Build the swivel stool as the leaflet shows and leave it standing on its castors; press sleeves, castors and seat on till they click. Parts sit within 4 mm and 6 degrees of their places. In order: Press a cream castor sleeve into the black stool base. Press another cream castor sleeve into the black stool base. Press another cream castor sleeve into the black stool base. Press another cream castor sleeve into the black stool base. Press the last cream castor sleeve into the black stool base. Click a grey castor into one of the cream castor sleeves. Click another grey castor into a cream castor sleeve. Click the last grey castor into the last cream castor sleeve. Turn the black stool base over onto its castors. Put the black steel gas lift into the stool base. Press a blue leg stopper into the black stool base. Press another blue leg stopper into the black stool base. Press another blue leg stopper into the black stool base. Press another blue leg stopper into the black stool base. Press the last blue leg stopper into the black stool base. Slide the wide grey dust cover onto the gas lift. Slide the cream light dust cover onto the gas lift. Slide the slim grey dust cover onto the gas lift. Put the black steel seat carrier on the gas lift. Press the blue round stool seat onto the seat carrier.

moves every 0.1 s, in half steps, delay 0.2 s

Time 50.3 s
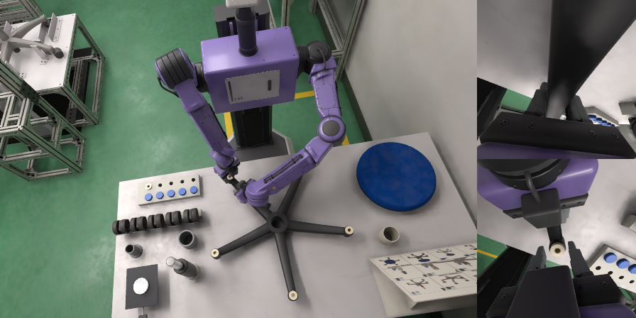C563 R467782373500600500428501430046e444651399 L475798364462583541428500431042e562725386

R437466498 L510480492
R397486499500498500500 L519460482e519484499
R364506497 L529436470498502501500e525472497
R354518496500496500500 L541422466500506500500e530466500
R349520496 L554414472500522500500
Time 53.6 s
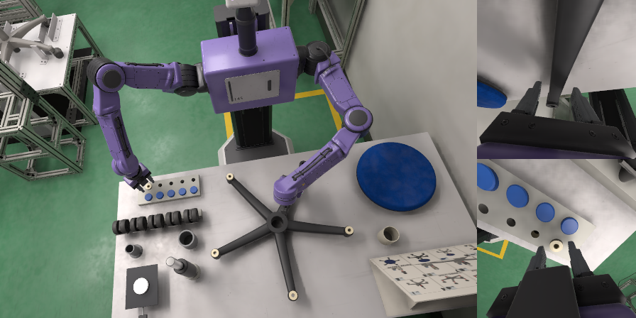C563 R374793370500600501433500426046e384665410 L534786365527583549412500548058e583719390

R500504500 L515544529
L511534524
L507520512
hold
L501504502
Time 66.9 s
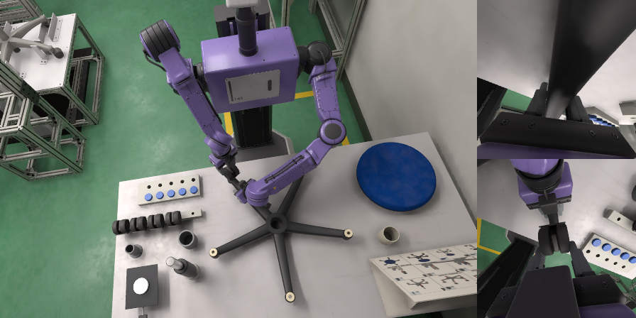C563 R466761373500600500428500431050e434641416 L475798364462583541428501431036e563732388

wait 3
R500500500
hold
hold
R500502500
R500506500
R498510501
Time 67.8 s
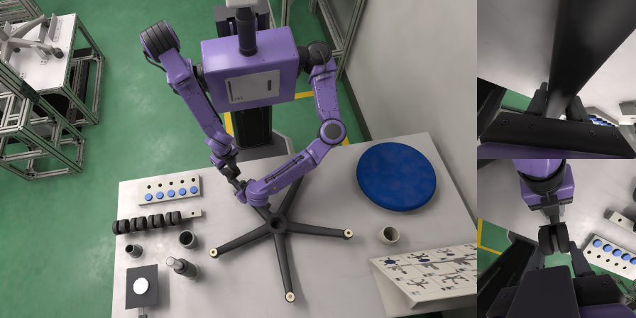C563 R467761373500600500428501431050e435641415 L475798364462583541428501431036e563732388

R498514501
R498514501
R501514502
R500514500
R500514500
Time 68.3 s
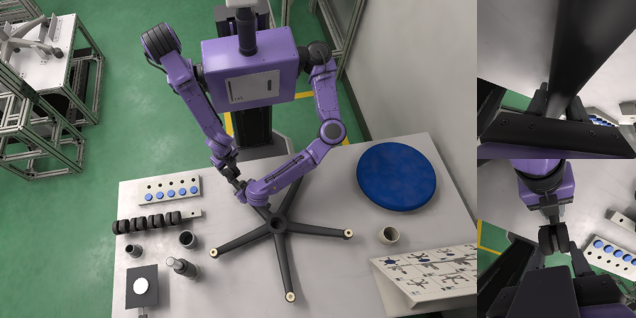C563 R467763373500600501428501431050e436642414 L475798364462583541428501431036e563732388

R500514500
R501514502
R501514502
R501514502
R500514500
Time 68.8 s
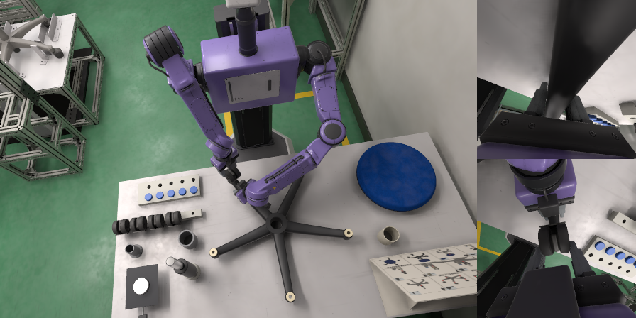C563 R467766373501600500428501431050e437643412 L475798364462583541428501431036e563732388

R500516500
R500514500 L499496498
R500512500 L500492500
R500510500 L499488498
R499510503 L500484500
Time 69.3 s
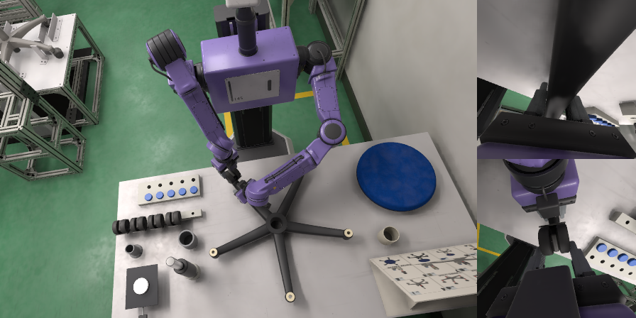C563 R467770373500600500428500431050e439644409 L475798364462583541428501431036e563732388

R499510503 L499480498
hold
hold
hold
hold
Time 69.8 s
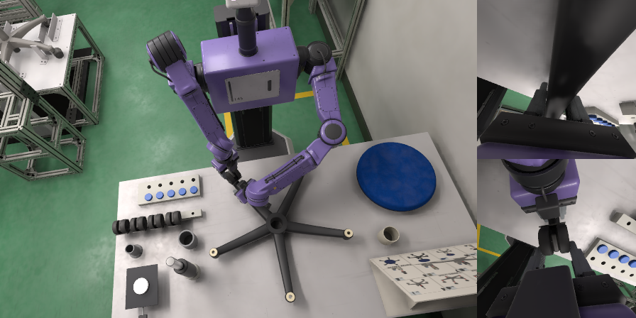C563 R467770373501600500428501431050e439644409 L475798364462583541428501431036e563732388

R497508503 L499488498
R497504503 L499492498e503506503
R497502503 L499498498e501506502
R500500504501500502514 L502502499
R500500504 L502504499
hold
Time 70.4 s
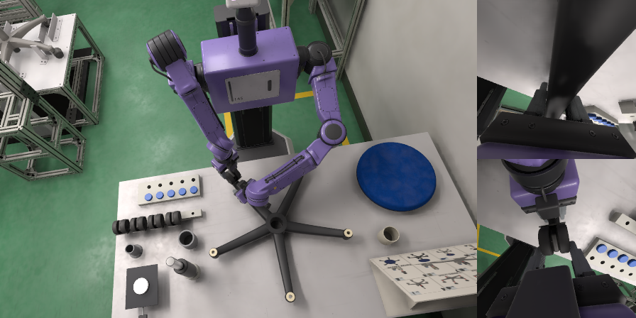C563 R467770373501600500428500431052e439644409 L474797364461583541428500431036e563733388

hold
R500494500 L502502499498500501528
R499476498
R500452494500500500497 L504496499
R493434469500506500507 L510480492
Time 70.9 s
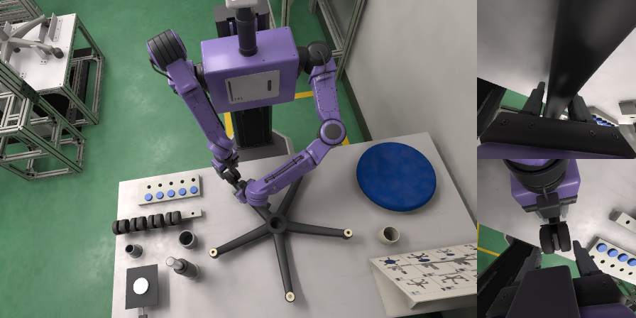C563 R467769373500600500428500431064e439644410 L474798364462583540428500431064e563733388

R487426436500514500500 L519460482
R479432401500522500500 L532436471500502500500
R470442377502528499500 L543422465502506499500
R456458369501530502500 L557416470502522499500e519456493
R441470368501532502500 L570418483502542499500e513460495
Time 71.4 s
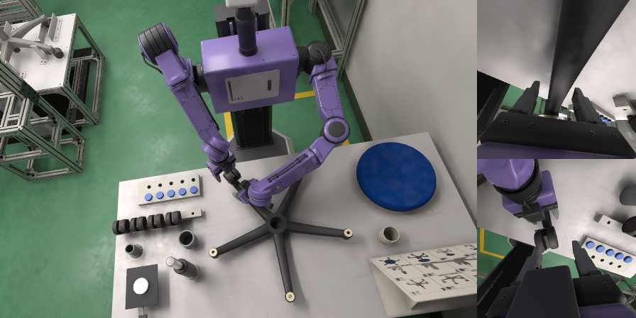C563 R464757362500600500423500437061e433642414 L478791361462583540428500431064e565730387

R422484382498532501500 L582430497500558500500
R409492397498530501500 L589442505500568500500
R406498424498526501500 L589462510502564499500
R408502447498522501500 L584476509502560499500
R408506465498520501500 L587490511502556499500e515488501
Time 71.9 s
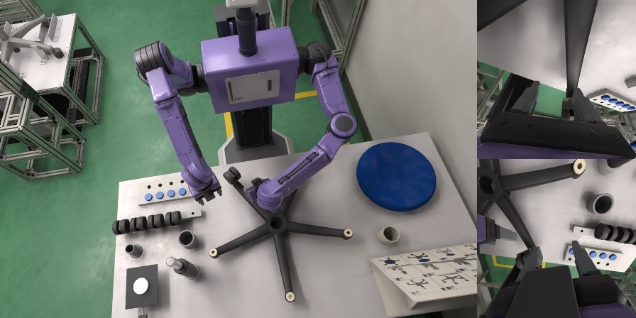C563 R451751338500600501411501455061e430647403 L493776359476583550410499457064e569721386

R406514477498520501500 L591496509502556499500e521494505
R405532490500522500500 L591500509502554499500
R404550499501522502500 L586504509502552499500
R405568509501522502500 L586514509501556497500
R408576517499520503500 L592524507499562498500
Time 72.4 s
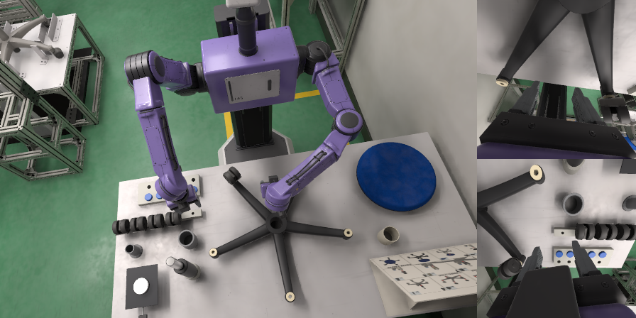C563 R432754331501600500405501469061e422650399 L511774360497583556400499495064e573718387

R413576519498520501500 L591536505499566498500
R422572520500518500500 L582542504500566500500
R435558515500514500500 L565540504502554499500
R451544512500510500500 L548532502502540499500
R470526507 L528518500501524497500
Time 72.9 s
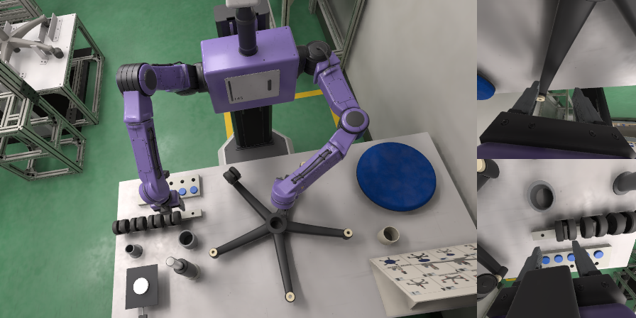C563 R414770335500600501401501483061e415655395 L528779361521583551407500537064e578719388

L513510501
hold
hold
hold
hold
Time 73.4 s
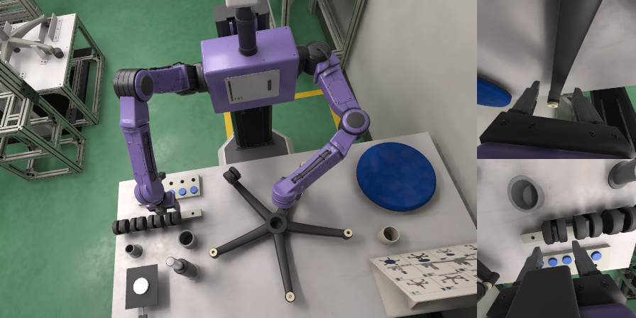C563 R409774336500600501401500486061e412658393 L533783362529583548414500550064e580721389

hold
R501514497503500501500 L503512509500500500494
R500526494507500502500 L509526520500498500500
R500538494 L516544532
R500540496 L518552538501496502504
R502538499 L518556538
R501534502 L518552536
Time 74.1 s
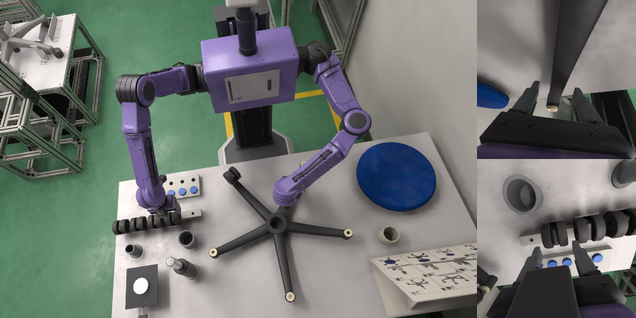C563 R408778335500600504401500486061e413661390 L535787365528583549413501549063e582723390

R501522502500500500500 L515544529
L512534521
L507522512
hold
hold
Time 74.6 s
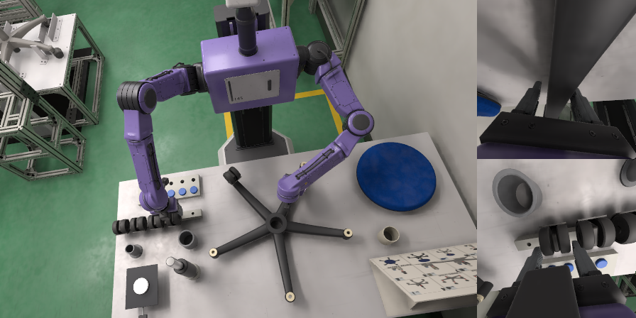C563 R409784335500600504401500486061e413664387 L538797371527583549413500549058e587730394

hold
R500500500500500500460 L500500500500500500460
R500500500500500500460 L500500500500500500460
R500500500500500500460 L501500502500500500460
R500500500500500500490 L501500502500500500490
R500500500500500500490 L501500502500500500490
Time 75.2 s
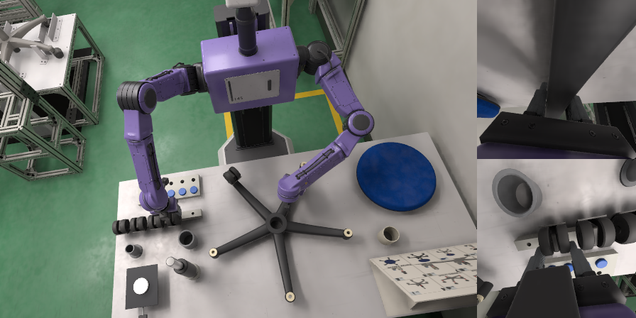C563 R409784335500600504401500486050e413664387 L538798371527583549413500549036e587731395

R500500500500500500490 L501500502500500500490
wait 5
R500480500 L476500511500486500500
R500458500 L451500522500472500500
R505434502 L428500531500458500500
R510420511 L419500530500456500500
R527412528500496500500 L415500525500456500500e478512493
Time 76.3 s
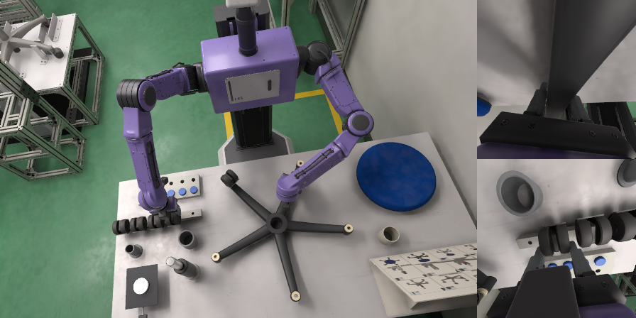C563 R409780335500600504401500486050e413663388 L534798374522583551408500540036e587731395

R543410548500488500500 L413500519500456500500e476514494
R563430568500476500500 L413500513500456500500e472516493
R578456584499464498500e514446574 L414500508500456500500e472514493
R588478595499458498500e512456568 L411500501500456500500e469514492
R592488598499454498500e513462565 L412500494500456500500e468512493
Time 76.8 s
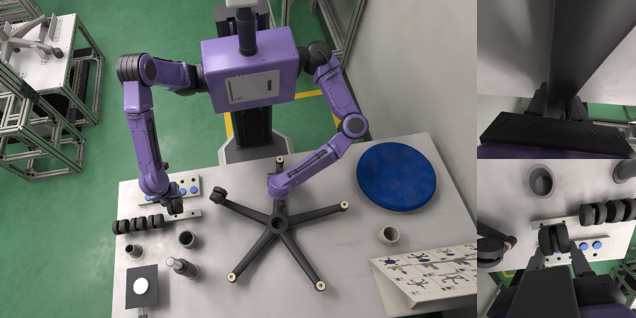C563 R416763343499600503402500479050e416651400 L516798378504583556400500507036e582733393

R592490598499452498500 L412500488500456500500e465512492
R592492598499452498500 L415500484498458501500e465510492
R592492594499454498500 L420500478498458501500e465510492
R593494590499458498500e464494537 L421500476498460501500e466508493
R596496571499464498500e441510509 L422500469500458500500e464508494
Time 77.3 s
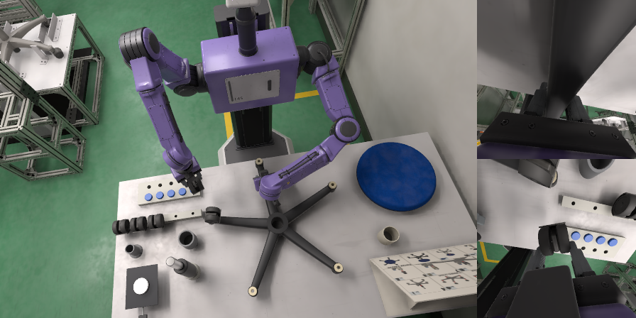C563 R437761365499600501416500446050e420642416 L497798376484583554404500470036e575736392

R601498548499472498500e457514486 L423500464500458500500e461506493
R602502522499482498500 L427500459500458500500e461504493
R603504503499490498500 L435500456500460500500e464502494
R592506494 L446500458500464500500e466502495
R573506490 L454500462500470500500
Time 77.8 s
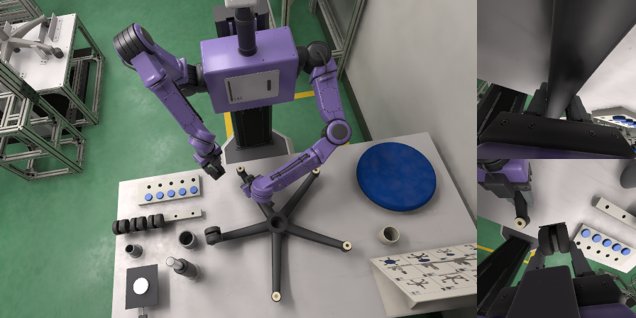C563 R454760374499600500427499432050e416643416 L482798370469583547417500445036e569737391

R544504492 L467500474500478500500
R524502495 L482500485
hold
hold
hold
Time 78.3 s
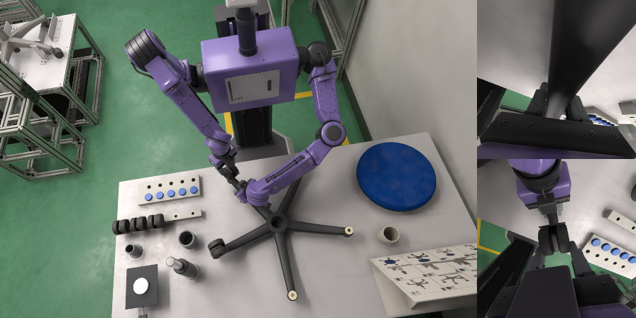C563 R466761373500600500428500431050e424644411 L475798364461583540428500430036e563737390

hold
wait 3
R500500500
R500504500
R500510500
R502514499
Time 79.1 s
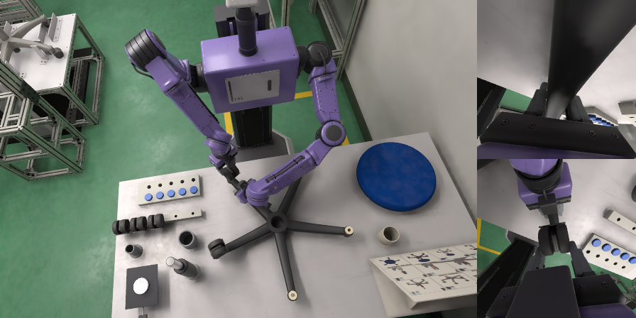C563 R466761373500600500428500431050e424644410 L475798364461583540428500430036e563737390

R502514499
R500514500
R500514500
R500514500
R500514500
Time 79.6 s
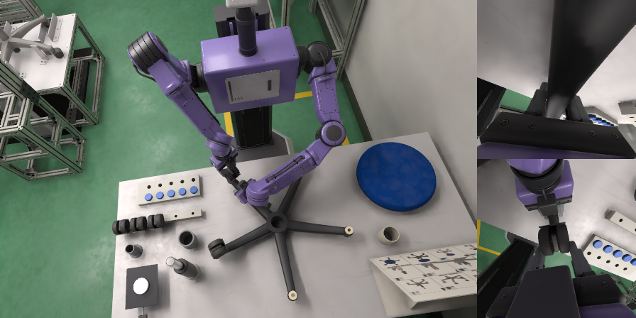C563 R466764373500600500428500431050e426645408 L475798364461583540428500430036e563737390

R498514501
R498516501
R499516503
R500516500
R500514500
